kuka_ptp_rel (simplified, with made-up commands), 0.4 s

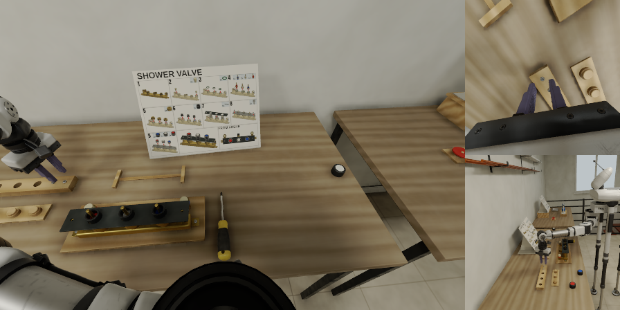R joints -77 95 92 57 84 91 128, 683 494 66, 0 -1 -100, -95 31 0, 26. Torso joints 587. Base. Head -6 47. Camera 249 -8 558, 68 -7 -73, -10 -100 0

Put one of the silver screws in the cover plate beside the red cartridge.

PTP_REL {A1 -0.08, A2 -0.98, A3 0.59, A4 0.27, A5 0.51, A6 -1.04, A7 -0.14}
